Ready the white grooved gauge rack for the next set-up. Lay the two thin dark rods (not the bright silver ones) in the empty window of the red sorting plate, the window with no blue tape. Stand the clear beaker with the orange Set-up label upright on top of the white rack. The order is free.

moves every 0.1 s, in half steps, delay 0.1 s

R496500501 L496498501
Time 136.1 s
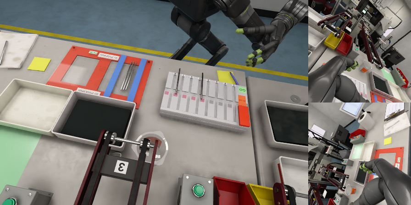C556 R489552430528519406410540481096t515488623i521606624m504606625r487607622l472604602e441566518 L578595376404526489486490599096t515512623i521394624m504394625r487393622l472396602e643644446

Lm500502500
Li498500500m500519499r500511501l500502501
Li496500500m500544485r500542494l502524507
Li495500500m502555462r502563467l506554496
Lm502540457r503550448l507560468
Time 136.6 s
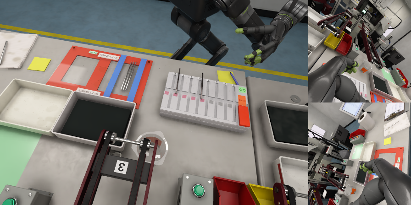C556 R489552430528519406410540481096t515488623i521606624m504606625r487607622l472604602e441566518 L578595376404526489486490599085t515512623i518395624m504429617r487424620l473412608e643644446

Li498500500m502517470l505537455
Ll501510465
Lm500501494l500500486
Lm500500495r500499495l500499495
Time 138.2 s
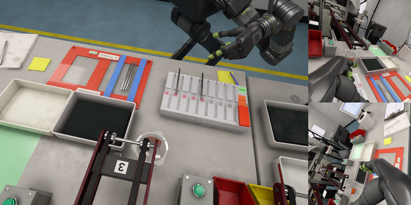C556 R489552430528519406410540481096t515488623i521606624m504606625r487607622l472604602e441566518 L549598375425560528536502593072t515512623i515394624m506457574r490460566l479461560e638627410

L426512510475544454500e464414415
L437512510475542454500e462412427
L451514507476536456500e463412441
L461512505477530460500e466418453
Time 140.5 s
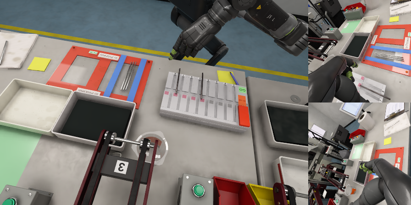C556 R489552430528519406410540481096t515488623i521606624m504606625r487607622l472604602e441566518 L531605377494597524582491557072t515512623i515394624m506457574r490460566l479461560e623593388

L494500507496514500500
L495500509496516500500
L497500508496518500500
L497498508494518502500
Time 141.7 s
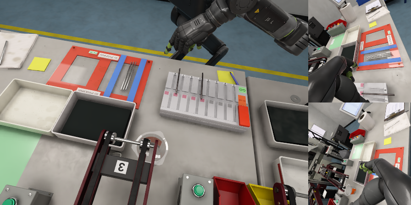C556 R489552430528519406410540481096t515488623i521606624m504606625r487607622l472604602e441566518 L530606379498599514596498526072t515512623i515394624m506457574r490460566l479461560e623593388

L503498501493518505500e505512502
L502500499494516507500e505516502
L504500499494516507500e503518503
L504500499494516507500
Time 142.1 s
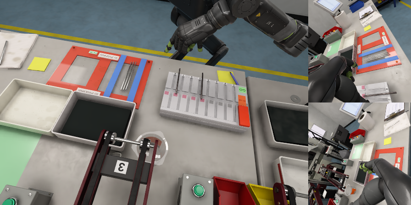C556 R489552430528519406410540481096t515488623i521606624m504606625r487607622l472604602e441566518 L531606378496599510599503514072t515512623i515394624m506457574r490460566l479461560e624596388

L504500499494514507500
L502500499494514507500
L502500499495514509500
L501502497495512509500
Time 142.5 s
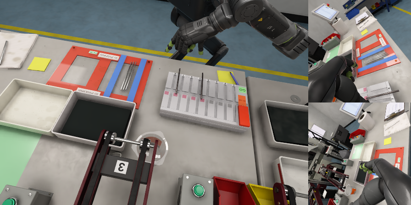C556 R489552430528519406410540481096t515488623i521606624m504606625r487607622l472604602e441566518 L531607377492599507600508503072t515512623i515394624m506457574r490460566l479461560e625598389

L501502497497510508500
L501502497497510508500
L500500500497510508500
L500502500497510508500e494532500
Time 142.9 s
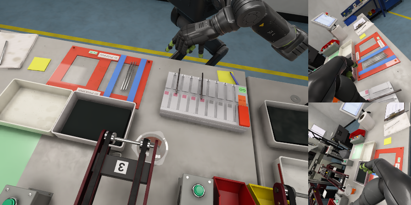C556 R489552430528519406410540481096t515488623i521606624m504606625r487607622l472604602e441566518 L531607376487599505599513497072t515512623i515394624m506457574r490460566l479461560e625600389

L498500501496510506500e472562490
L498500501497508508500e432608480
L496502501498508505500
L493502503498508505500
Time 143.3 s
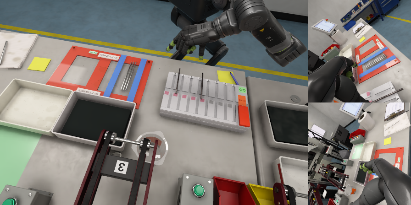C556 R489552430528519406410540481096t515488623i521606624m504606625r487607622l472604602e441566518 L532608376483598504598517491072t515512623i515394624m506457574r490460566l479461560e622609389

L494500502497506503500
L498498501497504503500
hold
hold
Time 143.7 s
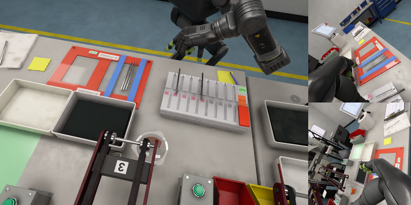C556 R489552429528519406410540482096t515488623i521606624m504606625r487607622l472604602e440566518 L531608376480598503597520486072t515512623i515394624m506457574r490460566l479461560e617617387

L499498503
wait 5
L500496504
L500494504
hold
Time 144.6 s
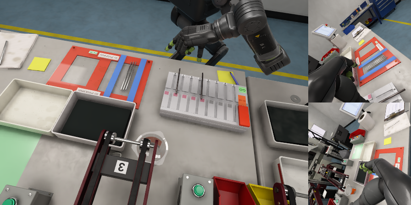C556 R489552429528519406410540481096t515488623i521606624m504606625r487607622l472604602e441566518 L531608376480598503597520486072t515512623i515394624m506457574r490460566l479461560e617617387

hold
L499498503501500502500
hold
hold
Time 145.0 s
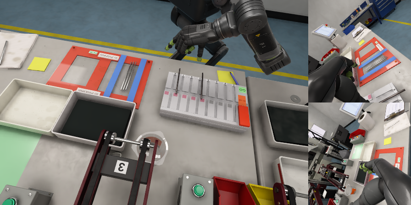C556 R489552430528519406410540481096t515488623i521606624m504606625r487607622l472604602e441566518 L531608376479598503597521486072t515512623i515394624m506457574r490460566l479461560e616618387

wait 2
R499500503 L499500503
R496512501e499510496 L498512501e493518499
R496530500e495526493 L496530501499500498500e487540494
R495548498501500497500e491544489 L496548500e480564493
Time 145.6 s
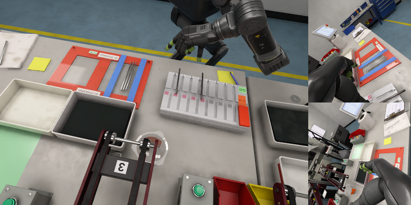C556 R489554429528519406410540481096t515488623i521606624m504606625r487607622l472604602e440568518 L531610376479598503597521486072t515512623i515394624m506457574r490460566l479461560e615621387

R495558498e488550487 L496558500e479576496
R496556500e488548487 L497554499502500499500e481572497
R499546503e490542487 L499546503e485562495
R500540504e492538486 L501540504e486556493
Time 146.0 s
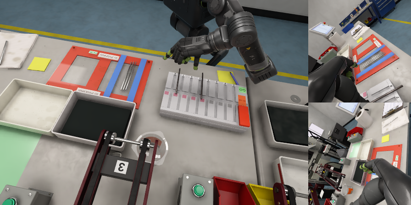C556 R488565429528519406411541482096t515488623i521606624m504606625r487607622l472604602e438578515 L530621375480598504597520486072t515512623i515394624m506457574r490460566l479461560e612635386

R502542506e491540484 L501542504e486560493
R501544502e491542482 L501540504e484560492
R496546495502500499500e490546480 L499538503501502502500e483560490
R496504491502500499500e498502501 L502498495500500500500
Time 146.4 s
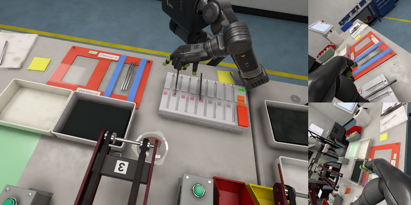C556 R489569431528518406410540481096t515488623i521606624m504606625r487607622l472604602e438580514 L530626376480598504597520486072t515512623i515394624m506457574r490460566l479461560e610642385

hold
R481522495 L498498501
R496496506
hold
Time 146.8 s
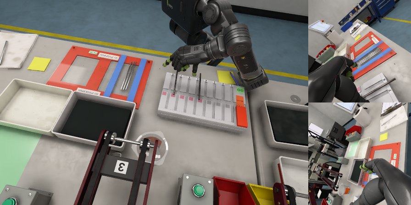C556 R488571429528519406411541482096t515488623i521606624m504606625r487607622l472604602e437582514 L531627375480598503597520486072t515512623i515394624m506457574r490460566l479461560e610642385

R501498504
R503488503498500501500e503490501 L501488504498500501500e501492502
R504472505e507474506 L502472506e501478504
R505456507e512458513 L502454506e505458507
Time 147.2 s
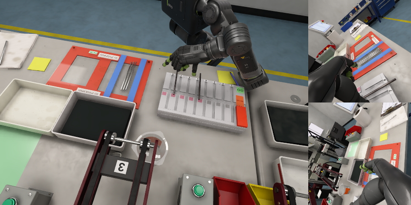C556 R488571429528519406411541482096t515488623i521606624m504606625r487607622l472604602e437582514 L530626375480598503597520486072t515512623i515394624m506457574r490460566l479461560e610641385

R503446507e513448516 L502444506e507444506
R502438506e513444516 L501438504e510434504
R500440504e512446514 L501440502e510436504
R499446503e512450513 L500444500e509440505
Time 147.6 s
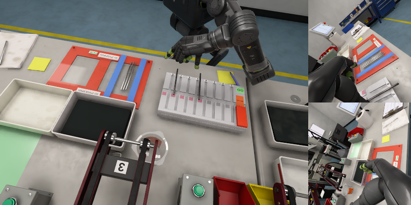C556 R489559430528519406410540481096t515488623i521606624m504606625r487607622l472604602e440570518 L531614376480598503597520486072t515512623i515394624m506457574r490460566l479461560e612627386

R496448501e510450513 L498446501e507444506
R496448501e509452511 L499448503e507444506
R496450501e509452511 L497448503e507446506
R498454501e508454510 L498452501e507450506
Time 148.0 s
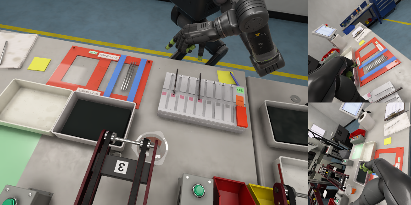C556 R489548430528519406410540481096t515488623i521606624m504606625r487607622l472604602e441560521 L531604376480598503597520486072t515512623i515394624m506457574r490460566l479461560e613615387

R498454501e507456508 L498454501e504450505
R496454501e507458506 L498456501e504452505
R496460501e504460505 L496460501e504454505
R496472501e502466506 L496470501e503466507
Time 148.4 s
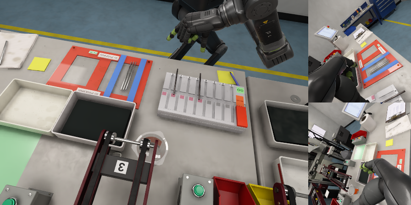C556 R488540429528519406410540481096t515488623i521606624m504606625r487607622l472604602e442552522 L531595376480598503597520486072t515512623i515394624m506457574r490460566l479461560e614605388

R496486501
R496496501
hold
hold
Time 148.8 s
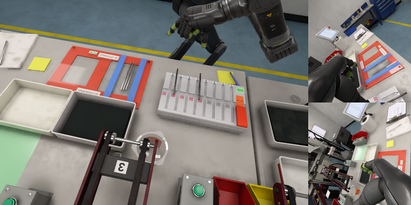C556 R488538429528519406410541482096t515488623i521606624m504606625r487607622l472604602e442550523 L530593376480598503597520486072t515512623i515394624m506457574r490460566l479461560e614603388

hold
hold
L499508503t500495501i500504501
L499522503t500490502i500510502
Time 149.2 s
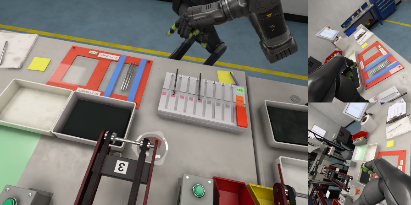C556 R488537429528519406410540481096t515488623i521606624m504606625r487607622l472604602e442550523 L530593375480598503597520486070t515511623i515396624m506457574r490460566l479461560e614604389

L498542501t500489501i500511501
L498556501t500489500i500513496
L496570501t500490494i500511491
L496580501t500489488i500512484
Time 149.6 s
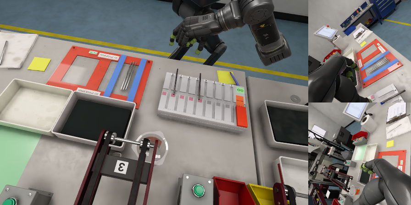C556 R488537429528519406410540481096t515488623i521606624m504606625r487607622l472604602e442550523 L530604375480598503597520486046t515496624i516414621m506457574r490460566l479461560e614612392

L496584501t501489483i501511486
L496584501t501490487i501510492
L496584501t501488493i501510498
L496582501500500500500t500490498i501511500
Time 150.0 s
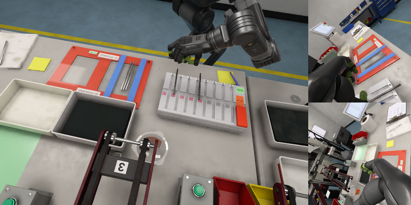C556 R488537429528519406410540481096t515488623i521606624m504606625r487607622l472604602e442550523 L530619375480598503597520486027t517483608i516426608m506457574r490460566l479461560e615621398

L497578499t501489500i501505500
L498568501t501493500i501505500
L498552501t501495500i501504500
L497536503t500500499i500501500
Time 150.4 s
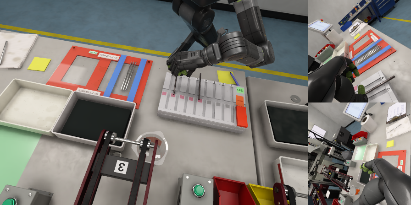C556 R488537429528519406410540481096t515488623i521606624m504606625r487607622l472604602e442550523 L529635375480598503597520486010t518471607i518436608m506457574r490460566l479461560e616629406

L498518501t500500498i501506497m500500499r500500499l500500499
Lt500502500i500501500m500499500r499500500l501500500
Lt500499500i500502500r499500500
L499496503t501492497i501507497m500500498r500499498l500500498
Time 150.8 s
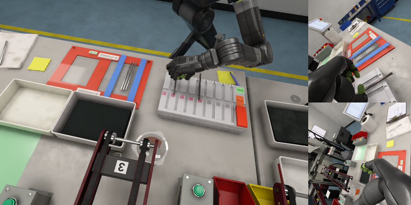C556 R488537429528519406410540481096t515488623i521606624m504606625r487607622l472604602e442550523 L529638375480598503597520486009t518471606i518438608m506456574r490460566l479461560e616630407

Lt500498500i500499500m500500501r501500500l500499500
L499500503t500500501m500500501l500500501
L498506501499500496500r500500501
L498516501500500494500
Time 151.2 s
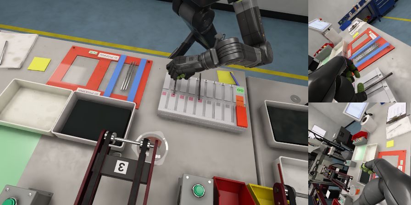C556 R488537429528519406410540481096t515488623i521606624m504606625r487607622l472604602e442550523 L529638375480598503597520486007t518469606i518438607m506456574r490460566l479461560e616630407

L498524501498500490500
L499532503498500490500
L499534503499500492500
L499534503500500494500
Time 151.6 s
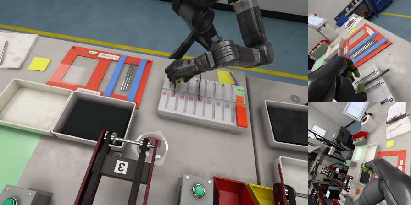C556 R488537429528519406410540481096t515488623i521606624m504606625r487607622l472604602e442550523 L529643375486599502598514486007t518469606i518437607m506456574r490460566l479461560e616630407

L499526503
L499518503
L499512503
hold
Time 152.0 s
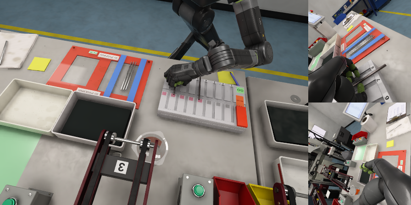C556 R488537429528519406410540481096t515488623i521606624m504606625r487607622l472604602e442550523 L529648375488599502598512486007t518469606i518437607m506456574r490460566l479461560e617631408

hold
L498504501
hold
Lt500501502
Lt500499502i500502501
Lt500496501i500504500
Li500505500
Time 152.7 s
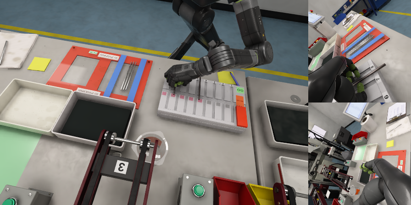C556 R488537429528519406410540481096t515488623i521606624m504606625r487607622l472604602e442550523 L529649375488599502598512486005t518467605i518439608m506456574r490460566l479461560e617631408

Li500505500
Li501505500
Lt500499501i501505500
Lt500499501i501505500
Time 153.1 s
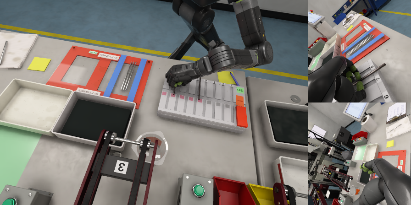C556 R488537429528519406410540481096t515488623i521606624m504606625r487607622l472604602e442550523 L529649375488599502598512486000t518464605i519444608m506456574r490460566l479461560e617631408

Lt500498501i500504500
Lt500501500i500501499l500500499
L499504503t500499499i500502498m500500498r500500498l500500498
Lm500500497r500500497l501500497
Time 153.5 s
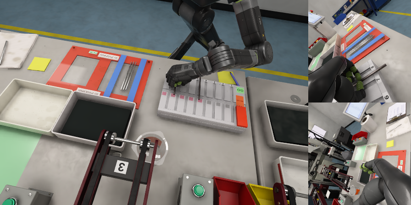C556 R488537429528519406410540481096t515488623i521606624m504606625r487607622l472604602e442550523 L529649375488599502598512486000t518463605i519447607m506456574r490460565l478461559e617631408

L499500503t500497500i500504499m500500497r500500497
L499496503m500500497r500500497l501499497
L499488503
L499478503t501495498i501505497m500500497r500500497l500500498
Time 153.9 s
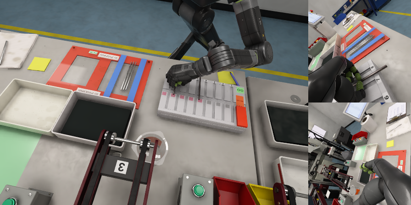C556 R488537429528519406410540481096t515488623i521606624m504606625r487607622l472604602e442550523 L529648375488599502598512486000t517463605i519447608m506456570r490460562l479460556e617631408

L498466501i501505497m500500497r500500497l500500498
L499462503
L499466503m500500497r500499497l500499498
L499474503
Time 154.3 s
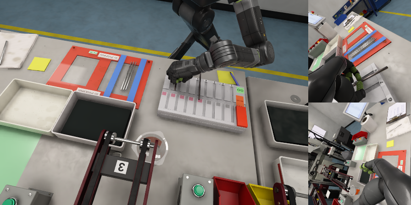C556 R488537429528519406410540481096t515488623i521606624m504606625r487607622l472604602e442550523 L529643375488599502598512486000t518463606i519447608m506456567r490460559l479460554e616629406

L500484500m500500497l500499498
hold
Lm500499498r499499499l500499499
L499498503
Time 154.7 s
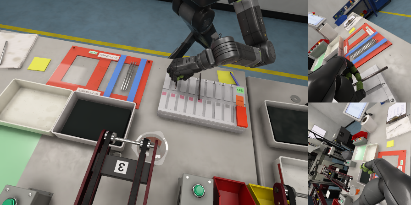C556 R488537429528519406410540481096t515488623i521606624m504606625r487607622l472604602e442550523 L529640375488599502598512486000t518463606i519447608m506455563r490458556l478459551e616628405

hold
L491494504r500498499
L479488506
L456478509499500503500
L432466514500500506500e451500475
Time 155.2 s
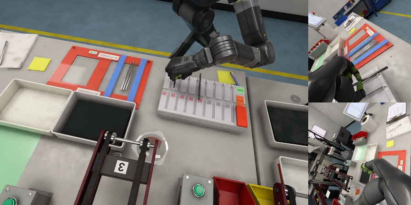C556 R488537429528519406410540481096t515488623i521606624m504606625r487607622l472604602e442550523 L527639375488599502598512486000t518463606i519447608m506455563r490457556l478458551e615628404

L412456518501500508500e431500468
L398450520501500508500e415500465
L392446522501500508500
L391446523502498510500
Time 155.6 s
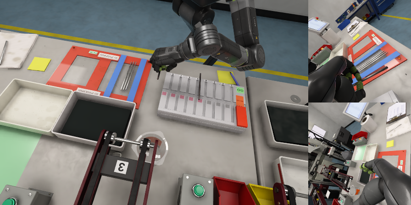C556 R488537429528519406410540482096t515488623i521606624m504606625r487607622l472604602e442550523 L506630379483598503597517486000t518463606i519447608m506455563r490457556l478458551e598627396

L391446523500498511500
L391446523500500511500
L389444523500500511500
L389444523502498510500
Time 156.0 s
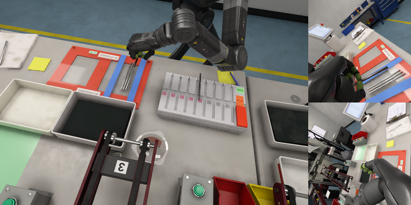C556 R488537429528519406410540482096t515488623i521606624m504606625r487607622l472604602e442550523 L487621382478597503596523486000t518463606i519447608m506455563r490457556l478458551e583625393

L391448523502498510500
L391456523499500509500
L397476522499500507500
L401502523
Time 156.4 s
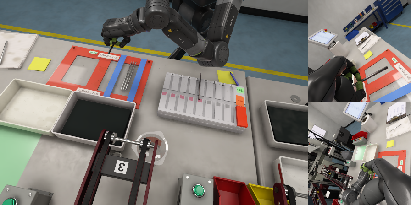C556 R488537429528519406410541482096t515488623i521606624m504606625r487607622l472604602e442550523 L463611386472596504595528486000t518463606i519447608m506455563r490457556l478458551e558620393

L407534520496498501500
L412564518496498500500
L417582518493498499500
L419594518494498496500
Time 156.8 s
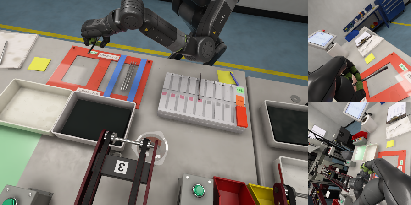C556 R488537429528519406410541482096t515488623i521606624m504606625r487607622l472604602e442549523 L448619389472596502595528487000t518463606i519447608m506455563r490457556l478458551e549619396

L419596518493498494500
L421596517493500494500
L423594518492500497500
L429590516492498497500
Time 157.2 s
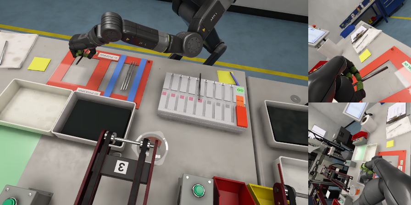C556 R488537429528519406410541482096t515488623i521606624m504606625r487607622l472604602e442549523 L430640392477597497596522486000t518463606i519447608m506455563r490457556l478458551e536620406

L443580514495498498500
L459568510
L477554507497500499500
L491544504
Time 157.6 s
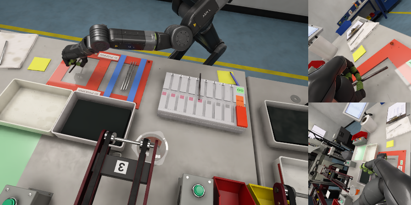C556 R487537429528519406410541482096t515488623i521606624m504606625r487607622l472604602e442549523 L420654394479598495597520486000t518463606i519447608m506455563r490457556l478458551e528618412

L501530502
L503520501
R503498501 L503510501
hold
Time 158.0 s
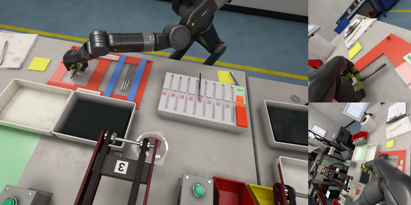C556 R488537429528519406410540481096t515488623i521606624m504606625r487607622l472604602e442549523 L420658394479598495597520486000t518463606i519447608m506455563r490457556l478458551e527619413

hold
L503500503t500496498i501504498
Lt500499499i500501499
L501498504t500501500i500499500
L501496502i500499500
